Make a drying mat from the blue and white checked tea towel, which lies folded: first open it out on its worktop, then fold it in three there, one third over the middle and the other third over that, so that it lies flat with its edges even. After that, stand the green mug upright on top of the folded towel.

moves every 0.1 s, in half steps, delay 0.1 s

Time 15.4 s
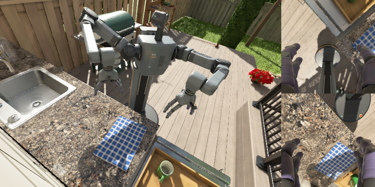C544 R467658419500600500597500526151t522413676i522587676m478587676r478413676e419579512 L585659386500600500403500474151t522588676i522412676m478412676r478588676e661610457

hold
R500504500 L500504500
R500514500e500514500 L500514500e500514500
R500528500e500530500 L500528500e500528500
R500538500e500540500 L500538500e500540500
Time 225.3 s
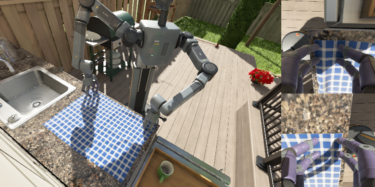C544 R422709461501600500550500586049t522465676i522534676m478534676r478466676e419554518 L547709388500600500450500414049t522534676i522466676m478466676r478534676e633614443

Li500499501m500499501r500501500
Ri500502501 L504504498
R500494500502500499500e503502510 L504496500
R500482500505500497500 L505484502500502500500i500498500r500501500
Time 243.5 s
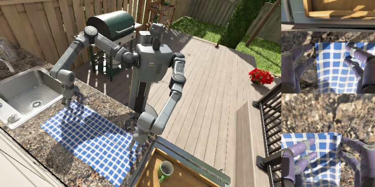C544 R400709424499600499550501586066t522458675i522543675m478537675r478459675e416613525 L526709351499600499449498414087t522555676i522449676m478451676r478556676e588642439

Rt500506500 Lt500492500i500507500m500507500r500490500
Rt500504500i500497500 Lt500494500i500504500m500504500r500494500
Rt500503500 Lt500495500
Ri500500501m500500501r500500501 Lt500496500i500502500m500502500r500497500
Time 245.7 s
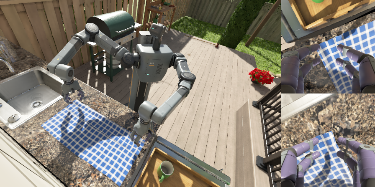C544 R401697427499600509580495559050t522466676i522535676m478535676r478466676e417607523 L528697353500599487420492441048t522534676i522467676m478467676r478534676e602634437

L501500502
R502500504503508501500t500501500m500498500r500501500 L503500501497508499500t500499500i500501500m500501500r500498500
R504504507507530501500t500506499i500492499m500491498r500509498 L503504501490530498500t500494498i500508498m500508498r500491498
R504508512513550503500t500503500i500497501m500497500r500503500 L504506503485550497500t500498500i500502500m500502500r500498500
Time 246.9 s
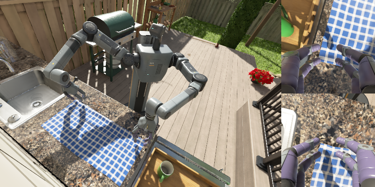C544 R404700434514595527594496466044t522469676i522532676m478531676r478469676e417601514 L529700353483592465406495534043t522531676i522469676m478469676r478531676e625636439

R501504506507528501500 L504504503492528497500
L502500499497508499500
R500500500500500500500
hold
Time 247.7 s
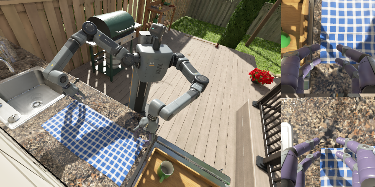C544 R404704436518594529586499450044t522469676i522532676m478531676r478469676e417601512 L529703354478591464413498550043t522531676i522469676m478469676r478531676e630639440

R499522498 L500522500
R501510502 L503510501
Rr500499500 L501508502
Lm500499501
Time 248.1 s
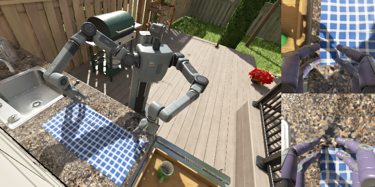C544 R403707436518594529586499450044t522469676i522532676m478531676r478470675e416602510 L530707354478590464413499550043t522531676i522469676m478469675r478531676e630641440

Rr500498501
Lm500498501r500501500
R502504499t500504500i500496500m500496500r500502501 Lt500495500i500504500m500503501r500496500
R504504498i500495500m500495500r500504501 L498508501i500505500m500504501r500495500
R505506497t500504500m500495500 L496508502t500495500
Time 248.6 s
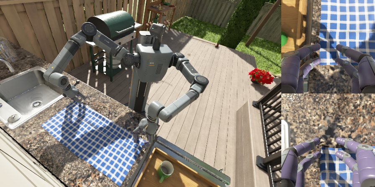C544 R403707436518594528586499450040t522471676i522530676m478530676r478469676e416602510 L530707354478591464413499550039t522529676i522471676m478470676r478530676e630641440

R507506496t500504500i500495500m500495500r500505500 L493508504t500495500i500505500m500505500r500495500
R509506495t500504500i500495500m500495500r500506500 L490508503t500495500i500505500r500495500
R509506495t500504500m500495500 L490510503t500495500i500505500m500506500r500495500
R509506495t500504500i500495500m500495500r500506500 L493508504t500495500i500505500r500495500
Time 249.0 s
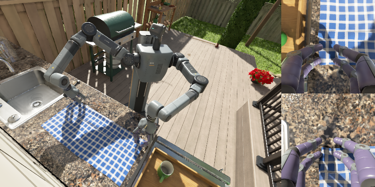C544 R405707435517594529586499449027t522477676i522523676m478523676r478472676e416602510 L529707355478591464413499550025t522521676i522478676m478471676r478523676e629640440

R509506495t500504500i500496500m500495500 L491508505t500495500i500505500m500505500r500495500
R509506495t500504500i500496500m500495500r500506500 L491510505t500495500i500505500m500506500r500495500
R507506496t500504500i500495500m500495500 L493510504t500495500i500505500r500495500
R507506496t500504500m500495500r500505500 L493508504t500495500i500505500m500506500r500495500
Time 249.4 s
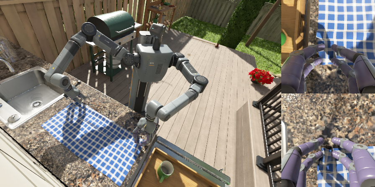C544 R406707434518594529586499450019t522481676i522519676m478518676r478475676e416602510 L528707355478591464413499550014t522516676i522483676m478472676r478518676e629640440

R509506495t500504500i500495500m500495500r500505500 L491510505t500495500i500505500m500506500r500495500
R508506494t500504500i500495500m500495500r500505500 L490510503t500495500i500505500m500506500r500495500
R506506495t500504500i500495500m500495500r500505500 L491508505t500495500i500505500m500506500r500495500
R507506496t500504500i500495500m500495500r500505500 L493510504t500495500i500505500m500506500r500495500
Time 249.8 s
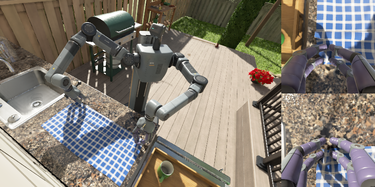C544 R407707433518594529586499449006t522487676i522513676m478512676r478478676e416602509 L526707356478591464413499550000t522508676i522489676m478476676r478512676e628640440

R509506495t500504500i500495500m500495500r500505500 L493510504t500495500i500505500m500506500r500495500
R507506496t500504500i500495500m500495500r500505500 L493510504t500494500i500506500m500506500r500494500
R505506497t500504500i500495500m500495500r500505500 Lt500495499i500507499m500507499r500494499
Rt500504500i500495500m500495500r500506500 L494510501i500508499m500508499r500493499
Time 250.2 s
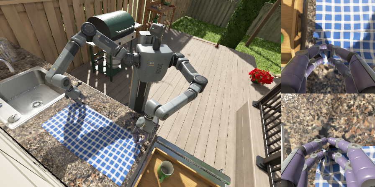C544 R408707433518594528586499449000t522491676i522508676m478507676r478481676e416602509 L526706357478591464413499550000t522506678i522490678m478476677r478509677e627640439

Rt500505500i500494500m500495500 Li500508498r500497499
Rt500506500i500494499r500506500 Lt500493497i500509496m500507497r500494497
Rt500506499m500498499r500507499 Lt500489496i500513494m500513496r500489495
Rr500508499 Lt500486493i500519490m500518493r500484492
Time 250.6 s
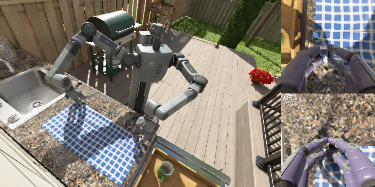C544 R408707433518594528586499449000t522493678i522508678m478505677r478483677e416602509 L525707357478591464413499550000t522506678i522491678m478477677r478508677e627640439

Rr500508499 Lt500485493i500520490m500519494r500482492
Rr500508499 Lr500487494
Rr500508499 Lt500486493r500487494
Rm500497499r500509499
Rt500506498i500492497m500495498r500506498
Rt500510496i500487494m500490495r500511495
Rt500513494i500481491m500484493r500517493
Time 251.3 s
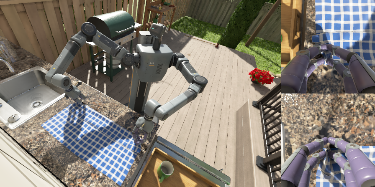C544 R408707433517594528586499449000t522493678i522508678m478507677r478485678e416602509 L525707357478591464413498550000t522505677i522491678m478481675r478503675e627640439

Rt500515492i500478489m500481491r500519491
Rt500515493r500519492
hold
hold
Rt500514493
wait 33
R503498501 L501498497
R501490502502500499500t500518491i500473486m500477488r500525489 L503488496499500498500t500482491i500526486m500520492r500482490
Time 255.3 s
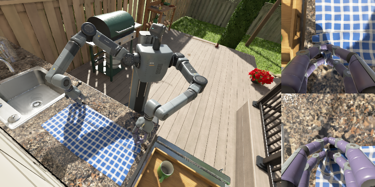C544 R408707433518594529586499450000t522495677i522508678m478506677r478486677e416602509 L525707357478591464413498550000t522505677i522491678m478482675r478503675e627640439

R498478501501500502500t500519490i500471485m500475487r500526488e502498508 L502478495t500481490i500527485m500521491r500481489
R497466499 L500466496r500480489
R495448496499500503500i500471484 L497448490497500499500i500527485
R493434490 L494434485
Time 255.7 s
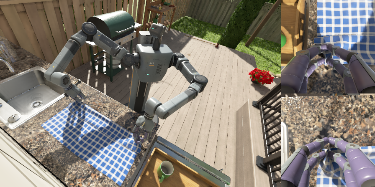C544 R408701433517594529586500450000t522495677i522508678m478506676r478486677e417601510 L525701356478591464413499550000t522504677i522492677m478483675r478503674e627638439

R493426486498500501500 L492426484
R493424486496500502500 L491422482
R490422485e507492505 L490420480
R489420483496500502500e504494500 L487420480
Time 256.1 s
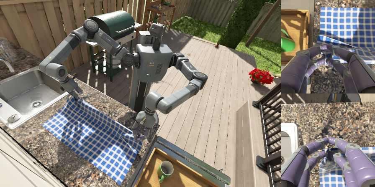C544 R406682429515595526586500450000t522495677i522508678m478506677r478486677e420597513 L522682351479590463413500550000t522504677i522492677m478483675r478503674e621630439

R486420478496500502500e504490495 L487418475
R485422476496500502500e503488489 L484418472
R484430472496500505500e501492484 L482430469
R481442467496500505500 L479442464
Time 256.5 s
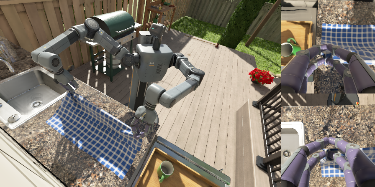C544 R403667424514596524586500450000t522495677i522508678m478506677r478486677e420596512 L519666346478591463413500550000t522504677i522492677m478483675r478503674e614625439

R477464460496500502500 L477464456
R474484455496500502500 L474482455
R483496471 L483496471
L495498489
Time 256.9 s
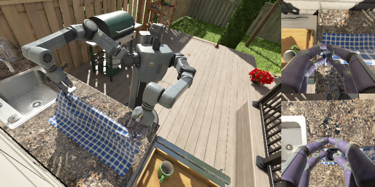C544 R397660415512597521587500450000t522495677i522508678m478506677r478486677e419596504 L514660337479591464413500550000t522504677i522492677m478483675r478503674e595622440

hold
R505496504
hold
hold
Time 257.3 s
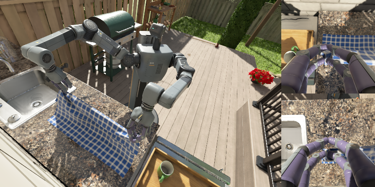C544 R398660415512597521587500450000t522495677i522508678m478506677r478486677e419596504 L514659337479590463413500550000t522504677i522492677m478483675r478503674e595622440

R496504497 L496504497
R497502499r500526487 L497502499
R498500501 L500500500
hold
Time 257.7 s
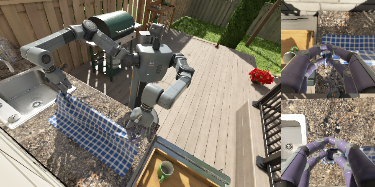C544 R397661415512597521587500450000t522495677i522508678m478506676r478486677e419596503 L513660336479590463413500550000t522504677i522492677m478483675r478503674e595622440

R500500500
hold
hold
hold
hold
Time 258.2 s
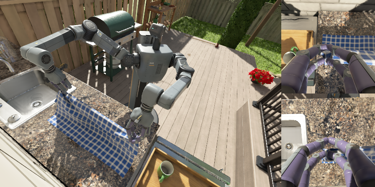C544 R397661415512597521587500450000t522495677i522508678m478506676r478486677e419596503 L514660336479590463413500550000t522504677i522492677m478483675r478503674e595622440

hold
hold
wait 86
R514512522504500498500 L515512524
R526524547505500497500 L528524546
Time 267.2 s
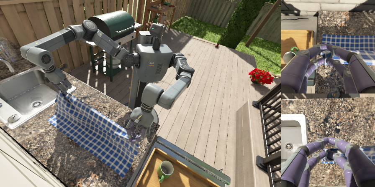C544 R397661415512597521587500450000t522495677i522508678m478506676r478486677e419596503 L514660337479590463413500550000t522504677i522492677m478483675r478503674e595622440

R536526558505500497500 L536530558
R538526561505500497500 L540532565
R536532560507500496500 L539536563
R531536556509502495500 L534538561
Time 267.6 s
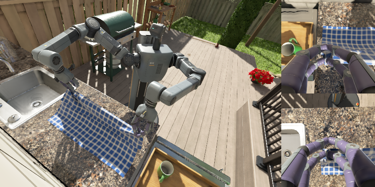C544 R406669430514595526587500450000t522495677i522508678m478506676r478486677e422594515 L523668351479590462413500550000t522504677i522492677m478483675r478503674e620624440

R529542552510502493500 L531544556
R528548551510500493500 L532552553
R526550547511500495500 L531556552
R527552544511500495500e500508513 L529556548
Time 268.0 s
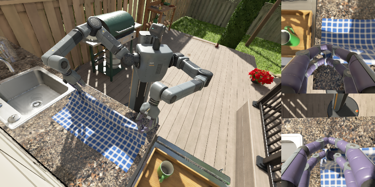C544 R412678440518593532586500450000t522495677i522508678m478506676r478486677e424594520 L528677362479590462413500550000t522504677i522492677m478483675r478503674e631626442

R524554542511500495500 L527556544
R520554539511500495500 L525556544
R519552537509500495500 L523554540
R521552536509500495500 L522556538
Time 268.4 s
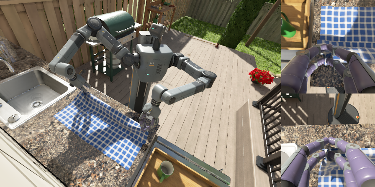C544 R417690449522589539586500450000t522495677i522508678m478506676r478486677e423595522 L534689372479590462413500550000t522504677i522492677m478483675r478503674e641631445

R519550533509500495500 L522552534
R517548529507500496500 L518548531
R516540526505500497500e493510499 L516544528
R514534522505500497500 L515536524
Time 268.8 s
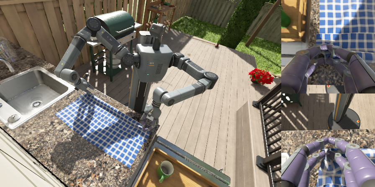C544 R421701457525586544586500450000t522495677i522508678m478506676r478486677e423596520 L538701379479590463413500550000t522504677i522492677m478483675r478503674e648635448

R510528520504500498500 L514526522
R510520520504500498500 L511520521
R508510512 L508512512
L505504504
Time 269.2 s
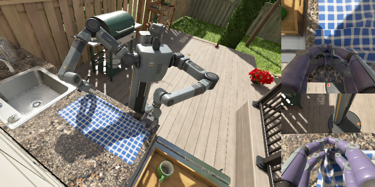C544 R424706461527584547587500450000t522495677i522508678m478506676r478486677e422597520 L541706383479590463413500550000t522504677i522492677m478483675r478503674e652637450

R501500502
hold
hold
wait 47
R496502502t500517491i500473486m500477488r500525489 L504502498t500483491i500526487m500520492r500482491
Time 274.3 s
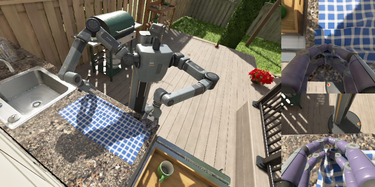C544 R424706461527584547587500450000t522495677i522508678m478506676r478486677e422597521 L541707384479590463413500550000t522504677i522492677m478483675r478503674e652637450

R495500503t500505495i500488492m500491493r500513493 L504500495t500496495i500512493m500510496r500496496
R493500504t500484499i500510497m500513499r500494498 L506500495t500516499i500490497m500495499r500516500
R493500504t500478500i500523499m500524500r500483500 L509500495t500521500i500477499m500486501r500527502
R493498504t500482500i500524501m500525501r500479501 L507500496t500516500i500477501m500483502r500527502
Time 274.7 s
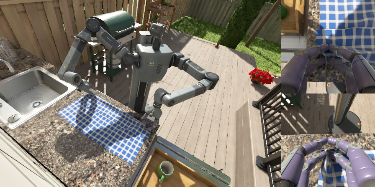C544 R423706462527584547587500450005t522486676i522511675m478512675r478485675e422597521 L542707383479590463413500550006t522514676i522489674m478482674r478511674e653637450

R496498505t500488500m500516501r500487501 L505498497t500513500m500489501r500517501
R496498505m500506500 L507498496i500494500m500496500
R494500505m500501500 L507498496r500502500
R493500504 L507498496r500499500
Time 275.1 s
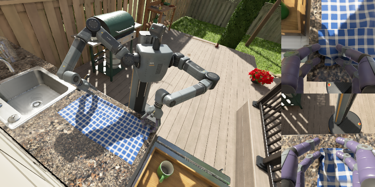C544 R421706463527584547587500450043t522469676i522531676m478532676r478468676e422597521 L544706382479590463413500550043t522531676i522469676m478468676r478533676e654637451

R495498503 L507498496
R496498505 L505498497
R494498505 L505498497
R493498504 L507498496
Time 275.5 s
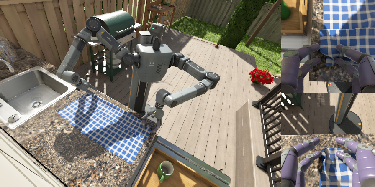C544 R420706463527584547587500450043t522469676i522532676m478532676r478468676e423596522 L545706381479590463413500550044t522531676i522468676m478468676r478532676e654637451

R495498503 L507498496
R496490502 L505490497
R496478502 L504480498
R499470503 L502470499
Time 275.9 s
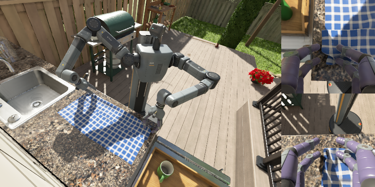C544 R419704464527584547587500450043t522469676i522532676m478532676r478468676e423596522 L546704381479590463413500550044t522531676i522468676m478468676r478532676e655637452

R501468502e508498512 L500468500
R500480500 L500480500
L500494500
R500500500
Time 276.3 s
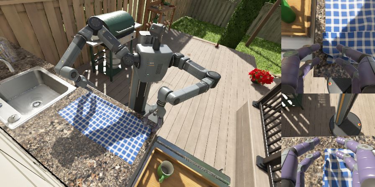C544 R419699464527584547587500450043t522469676i522532676m478532676r478468676e425595525 L546699381479590463413500550044t522531676i522468676m478468676r478532676e655635452

hold
hold
hold
R501498502 L501498502
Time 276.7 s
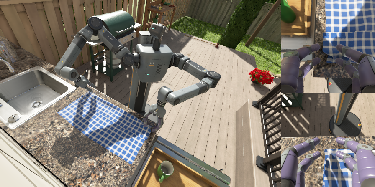C544 R419699464527584547587500450043t522469676i522532676m478532676r478468676e425595525 L546699381479590463413500550044t522531676i522468676m478468676r478532676e655635452

R503498501 L502498504
R503498501
hold
hold
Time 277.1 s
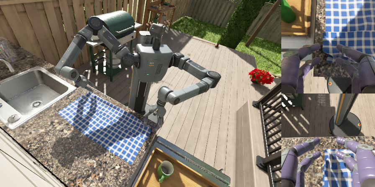C544 R419698464527584547587500450043t522469676i522532676m478532676r478468676e425595525 L546699381479590463413500550044t522531676i522468676m478468676r478532676e656635452

hold
R479508511505500502500 L517508494499500498500
R462518522509500504500 L531518491497500495500
R469524518508502503500 L528526493
R482526509505500502500 L513528495
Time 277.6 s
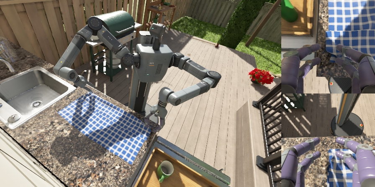C544 R415700467526583550586503450044t522469676i522532676m478532676r478468676e425594523 L550701380480590462413502550044t522531676i522468676m478468676r478532676e657635453

R491526505 L506526499499500498500
R496522502 L504520500
R498512501 L506512499
R495506503 L512506496
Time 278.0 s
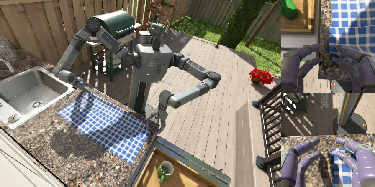C544 R412706468526581552586505450044t522469676i522532676m478532676r478468676e423596520 L552706379481590461413503550044t522531676i522468676m478468676r478532676e658637454

R493506504 L512506494
R491506505 L513506491e507496505
R491506505e499502503 L513506491
R492506506m500498501e500504504 L514506493
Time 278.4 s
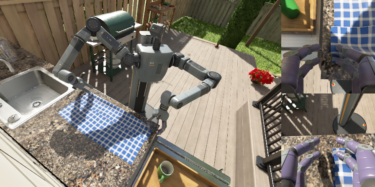C544 R411706469526582551586504450044t522469676i522532676m478533676r478468676e423596520 L555706378481590462413503550044t522531676i522468676m478468676r478532675e660637455

Lr500499501
Lr500498501
R498506501m500496500
Lr500497500
R498504501 L502504499r500496500
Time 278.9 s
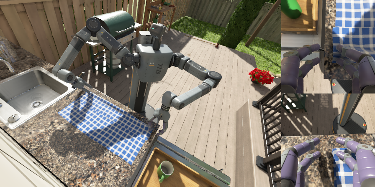C544 R410706469526582551586504450044t522469676i522532676m478533676r478468676e423596521 L556706378481590462413503550044t522531676i522468676m478468676r478533676e660637455

R498492501m500495500 L500492500
R498478501502500504500 L494478505
R497470495499500503500m500498500 L472476519500500500500
R497470490495498503500m500501500 L450484535501500502500r500501500
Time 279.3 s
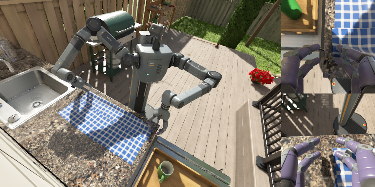C544 R410703469525582551586505450044t522469676i522532676m478529676r478468676e424595522 L555704378481590462413503550044t522531676i522468676m478468676r478530676e660636455

R494474485492496502500m500502500 L436492542502502504500
R492476480489496501500m500502500 L433498541
R489476470486494503500 L450510530501500502500
R484478461482492505500t500505500i500495500m500495500r500504500e499510516 L470518516
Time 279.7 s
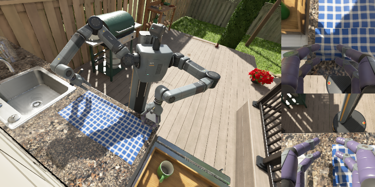C544 R408697465522586546588503452044t522469676i522532676m478531676r478468676e426594524 L541702387479590463414501551044t522531676i522468676m478468676r478531676e654635451

R482484453478490505500i500494500r500505500 L479520495501500502500
R482490448475488504500t500504500r500505500 L480516479
R480494447473488505500t500503499i500495499m500495499r500504499 L477508464
R478496448473488505500t500501500i500499500m500499500r500502500 L473502456
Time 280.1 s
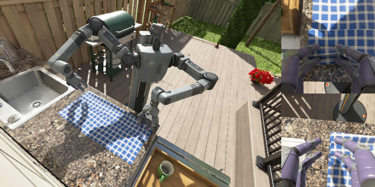C544 R404694454516593532591498460033t522474676i522526676m478526676r478473676e425596527 L536706385479591463414500550044t522531676i522468676m478468676r478531676e649637448

R478498448472488507500 L474500453
R480498447472488507500i500501500 L474500453
R480496447473488505500e491526514 L474500453
R480496447473488505500e489530514 L474500453
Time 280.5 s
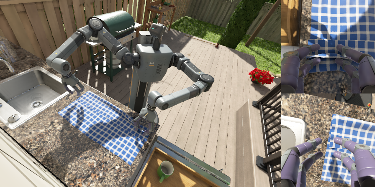C544 R399694441509599513595495469031t522475676i522525676m478525676r478474676e424600530 L530706374479591464414500550044t522531676i522468676m478468676r478531676e641638444

R480498447471490506500 L471498452
R478500448471490506500 L473498451t500496500i500504500m500504500r500495500
R477502447471488506500 L474492446497506504500t500495500i500505500
R477504442470488507500 L475486439494512505500t500495500i500505500m500504500
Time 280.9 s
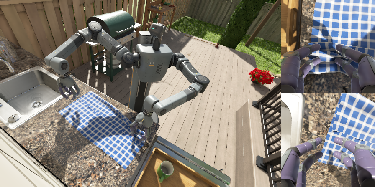C544 R394693429505600493597493479032t522475676i522526676m478525676r478474676e422606532 L524706363478591464414500551040t522529676i522470676m478470676r478529676e631640440

R478508439470486507500 L476480431492518506500t500499500i500501500m500501500
R477512442471486508500 L478478426491524509500t500495499i500507498m500507499r500492498
R477516447472488507500e488544506 L477484424489528510500t500499500i500501500m500502500r500499500
R481516449473490505500e488546506 L479492423489530510500
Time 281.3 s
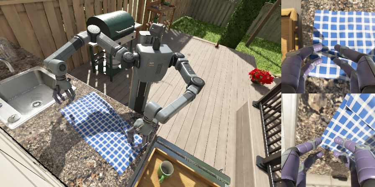C544 R388695415502596472599495490032t522475676i522526676m478525676r478474676e419613533 L518702348468588464423498564029t522524676i522476675m478475675r478523675e623643438

R481518454473490505500e488544504 L478496422490530512500
R480518456476490506500e489540501 L479496423489530513500t500501500
R486514464482492505500 L484498438489524510500
R491510473486494503500 L488500455490518507500
